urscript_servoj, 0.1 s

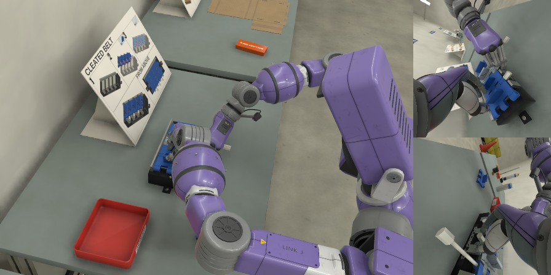R joints -47 116 73 105 -63 35 98, 572 -183 878, 57 6 -82, -11 99 0, 15, tips 15 26 124, 15 68 125, 6 43 74, -10 40 66. L joints 132 16 -96 81 83 -43 -23, 636 -93 932, 50 5 -86, -10 99 0, 22, tips 15 -28 125, 24 -65 125, 7 -65 125, -10 -40 66. Torso joints 309. Base. Camera 322 687 1818, 19 -69 -70, -94 -33 7
servoj([-0.8118, 2.0327, 1.2699, 1.8263, -1.1064, 0.6180, 1.7037]) # right
rq_move(215) # right
set_thumb([0.015, 0.026, 0.124]) # right
set_index([0.015, 0.068, 0.125]) # right
set_middle([0.006, 0.043, 0.074]) # right
set_ring([-0.010, 0.040, 0.066]) # right
servoj([2.3029, 0.2760, -1.6687, 1.4131, 1.4476, -0.7575, -0.4000]) # left
rq_move(196) # left
set_thumb([0.015, -0.028, 0.125]) # left
set_index([0.024, -0.065, 0.125]) # left
set_middle([0.007, -0.065, 0.125]) # left
set_ring([-0.010, -0.040, 0.066]) # left
set_torso([0.309])
set_base([0.000, 0.000, 0.0000])

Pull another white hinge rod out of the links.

rq_move(231) # right
set_thumb([0.015, 0.030, 0.124]) # right
set_index([0.015, 0.063, 0.125]) # right
set_ring([-0.010, 0.041, 0.065]) # right
rq_move(197) # left
set_index([0.024, -0.066, 0.125]) # left
set_ring([-0.010, -0.040, 0.065]) # left
